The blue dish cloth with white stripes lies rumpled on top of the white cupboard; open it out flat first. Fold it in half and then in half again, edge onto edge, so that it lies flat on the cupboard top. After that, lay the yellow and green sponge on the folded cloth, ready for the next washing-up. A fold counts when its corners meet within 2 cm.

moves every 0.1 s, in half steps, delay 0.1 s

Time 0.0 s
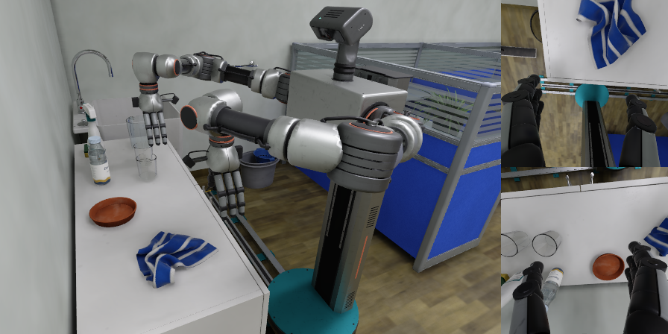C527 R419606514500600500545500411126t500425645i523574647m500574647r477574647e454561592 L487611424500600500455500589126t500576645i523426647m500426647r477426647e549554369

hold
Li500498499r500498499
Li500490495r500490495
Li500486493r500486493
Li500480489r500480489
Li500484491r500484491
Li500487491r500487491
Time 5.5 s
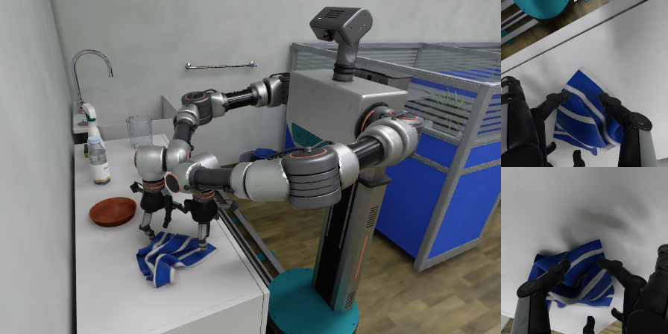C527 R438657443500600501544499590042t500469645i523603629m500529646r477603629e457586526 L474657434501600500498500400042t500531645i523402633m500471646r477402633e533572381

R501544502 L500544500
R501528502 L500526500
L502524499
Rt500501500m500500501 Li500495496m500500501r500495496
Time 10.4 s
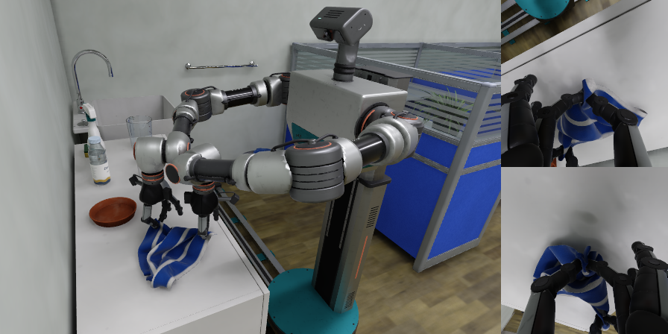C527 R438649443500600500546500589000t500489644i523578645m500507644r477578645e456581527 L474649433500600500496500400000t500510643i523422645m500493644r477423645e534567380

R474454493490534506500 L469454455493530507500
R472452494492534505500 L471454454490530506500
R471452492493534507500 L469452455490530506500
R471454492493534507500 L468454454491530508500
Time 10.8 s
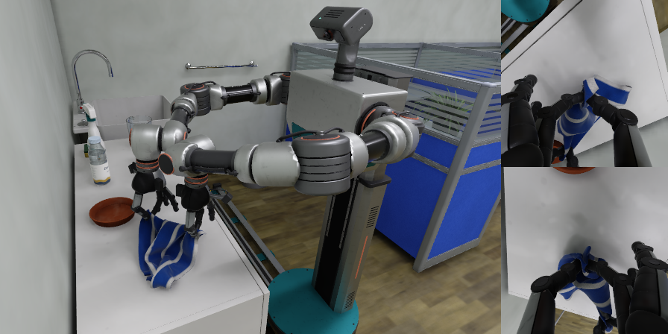C527 R433639442495600494564508576000t500489644i523578645m500507644r477578645e455578529 L468640425495600495476494403000t500510643i523422645m500493644r477423645e536562379

R471454492491534508500 L470454453491530508500
R474454493491534508500 L470452453491530508500
R474454493492534505500 L468452454491532508500
R471452492492534505500 L468454454492532505500
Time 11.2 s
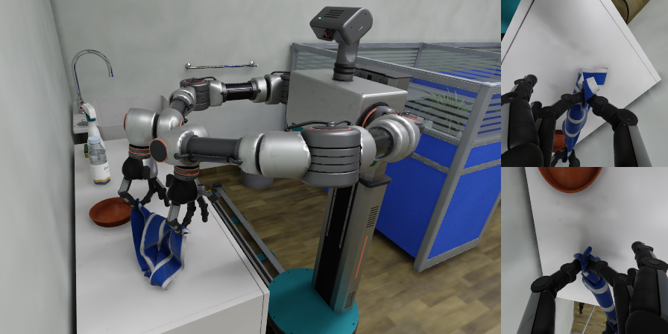C527 R426629440487599490581516556000t500489644i523578645m500507644r477578645e455573529 L461629414487599491455486412000t500510643i523422645m500493644r477423645e538558377

R473454491491532508500 L469454455492530505500
R476456492491532508500 L469454455491528508500
R476458492493532507500e506474491 L472458459491528508500
R476462492493528507500 L471460462491526508500
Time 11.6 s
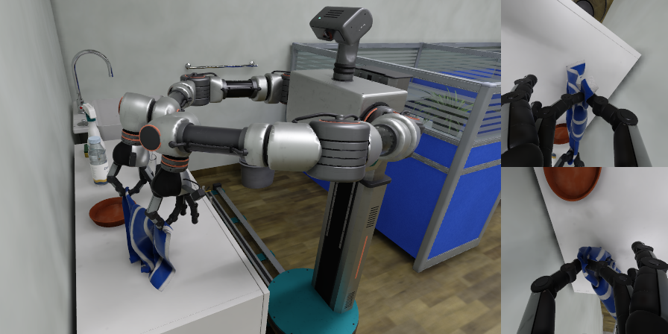C527 R419617438479597488593524529000t500489644i523578645m500507644r477578645e455567527 L453617402479597488434477428000t500510643i523422645m500493644r477423645e541554376

R472460489494516509500 L463460464494514509500
R468458487494506509500 L456458464495504510500e490484511
R467458485495500510500 L452460466493500511500e488482515
R467458485496498512500 L452460469493500511500
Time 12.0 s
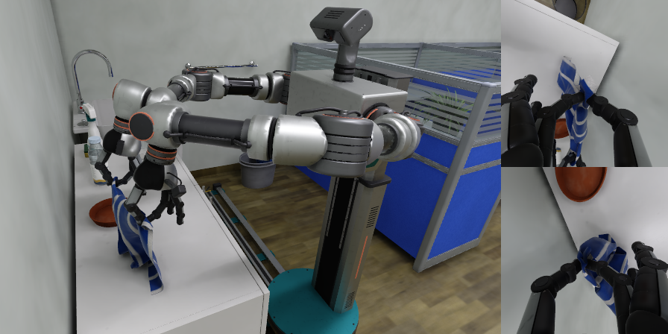C527 R414609436472595486594530518000t500489644i523578645m500507644r477578645e457564525 L446609395472595486429470436000t500510643i523422645m500493644r477423645e540552377

R467458485494500513500 L451460467493500511500
R467458485493500511500 L451460467494500513500
R470462486495500510500 L452462469496500512500
R474468488495500510500 L454464472495500510500
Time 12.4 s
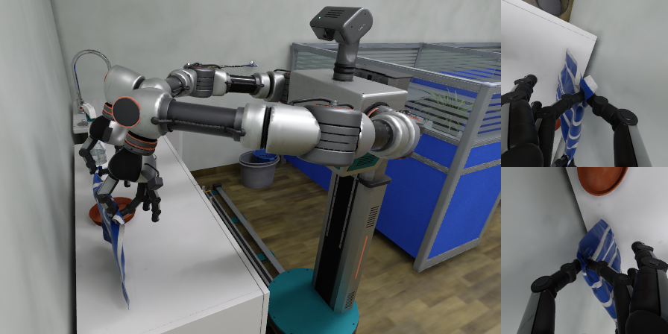C527 R406600432464592482591538517000t500489644i523578645m500507644r477578645e459560521 L435600388465592482432462437000t500510643i523422645m500493644r477423645e536550381

R477474491495500510500 L463470476493500511500
R484482494495500510500 L472482482495500510500
R493500497498500504500 L485502491498498504500
R503518501501500497500 L497520495501498497500
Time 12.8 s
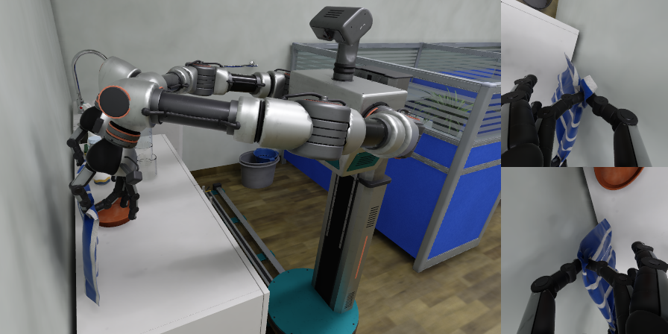C527 R401594430458588479588546515000t500489644i523578645m500507644r477578645e460559519 L426594382458588479435455439000t500510643i523422645m500493644r477423645e532550386

R513534506502500496500 L510536501502500496500
R521544510504500495500 L520546509502500496500
R526548514504500495500 L527546513502500496500
R529546515501500494500 L531544516501500494500
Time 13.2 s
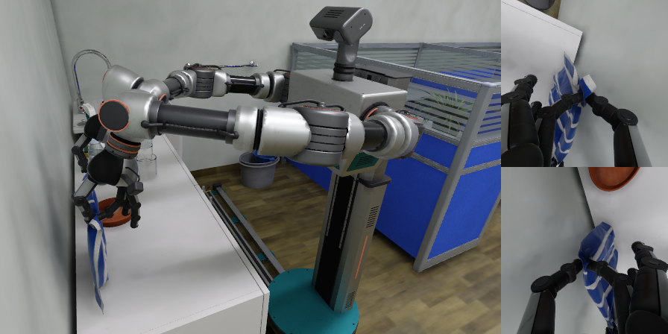C527 R404602432461590481589543516000t500489644i523578645m500507644r477578645e458563523 L428602383461590480434457438000t500510643i523422645m500493644r477423645e534553382

R533544519502504489500e488514522 L535544518505496490500
R539546520506508484500e494510513 L539546520510492486500
R548552524506510484500 L548554524512490485500
R558560527505510482500 L558560527511490484500
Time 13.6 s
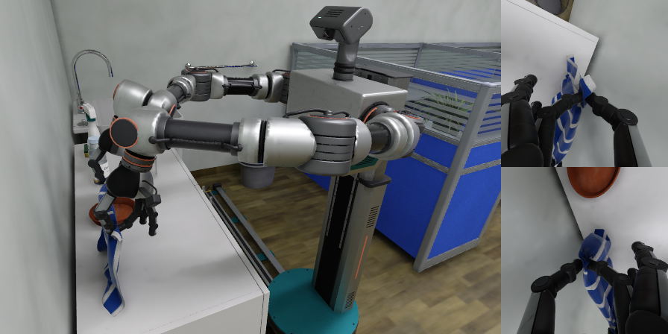C527 R411611435466593484592536514000t500489644i523578645m500507644r477578645e456565526 L436611387467593483434464434000t500510643i523422645m500493644r477423645e536555380

R560562531507510481500 L561562530509490485500
R560564531507510481500 L561562532509490485500
R561564530507512481500 L561562530511490484500
R561564530507512481500 L561564530511490484500e516518485
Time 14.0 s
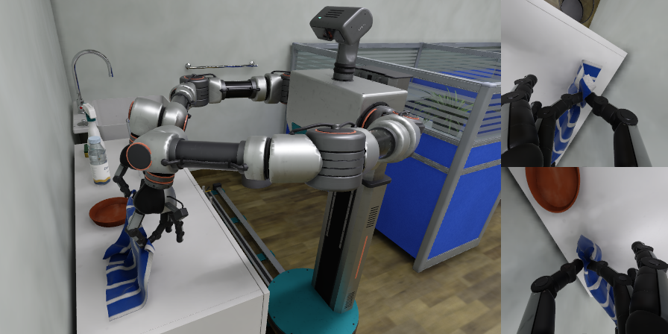C527 R424625442477597490597523508000t500489644i523578645m500507644r477578645e453572532 L449625394478597487436476427000t500510643i523422645m500493644r477423645e540559375

R561564530505510482500e494528520 L561566530511488484500
R560562531505510482500 L559562529511490484500
R553556528505510482500 L555556527510490486500
R549552526506508484500 L551552524510490486500
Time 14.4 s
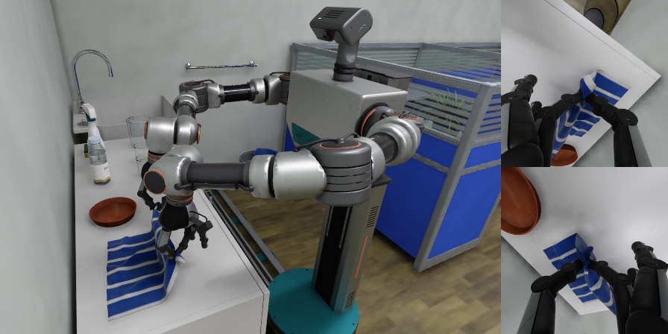C527 R438639449489599496599511500000t500489644i523578645m500507644r477578645e452579537 L463639401491599494440490421000t500510643i523422645m500493644r477423645e543564372

R548548524506506487500 L548548524509492487500
R548544524504506491500 L548546524506496491500
R547542525501504494500 L547540525502498496500
R543538523 L546538523
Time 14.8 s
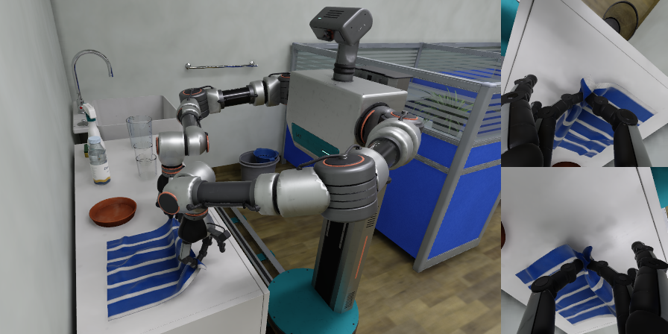C527 R450650454499600500600501495000t500490644i523578645m500507645r477578645e452586540 L474650406499600499445499417000t500510643i523422645m500493644r477423645e546570370

R534538516 L534536516
R521538510 L520536509502500499500
R507538503 L507540503
R500536500501500497500 L500538500
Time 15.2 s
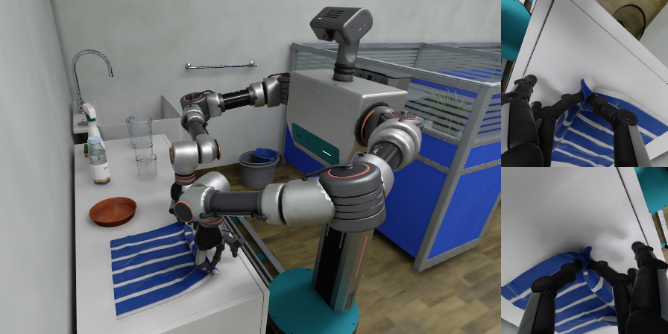C527 R457659458499600500600501494000t500490644i523578645m500507645r477578645e452592544 L482659410500600500445499417000t500510643i523422645m500493644r477423645e548573368

R500524500 L499524498
hold
L500506500
R497506499
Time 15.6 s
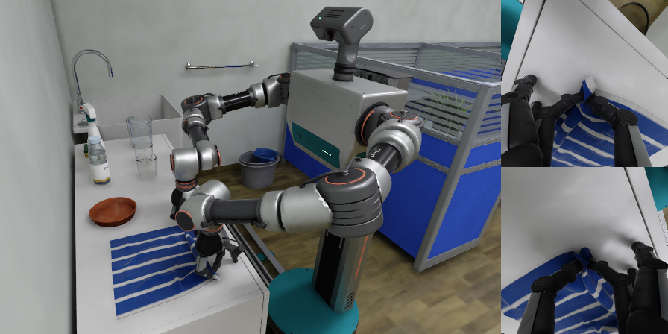C527 R457663458500600500600500494000t500490643i523578645m500507645r477578645e453594543 L482663410500600500445500417000t500510643i523422645m500493644r477423645e548576368

R497506499500500500500 Lr500499500
R502506503t500501499i500506497m500495498r500506497e498494501 L504506500t500499499i500494498m500504498r500494498
R505506508t500489501i500514492m500510501r500514492 L510506501t500511501i500487493m500490501r500483491
R506506510t500480502i500517490m500521502r500519489 L513506501t500520502i500482489m500479502r500482490
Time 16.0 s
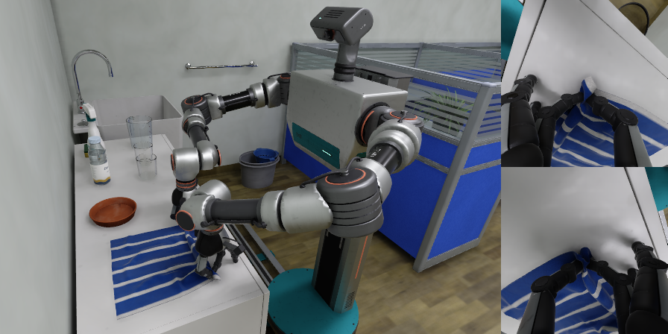C527 R458663458500600500600500494000t500490643i523578645m500507645r477578645e453593543 L482663410499600500445499416000t500510643i523421645m500493644r477421644e548576368

R509506511t500478502m500524502r500514491 L514506500t500522502i500483488m500476502r500483489
R509506511t500478502i500513491m500522502r500513490 L513506499t500522502i500487491m500477502r500488491
R508506509t500482501i500510492m500518501r500508493 L512508500t500519501i500492494m500482501r500493494
R508508509t500486501m500514501 L512508500t500515501i500495496m500486501
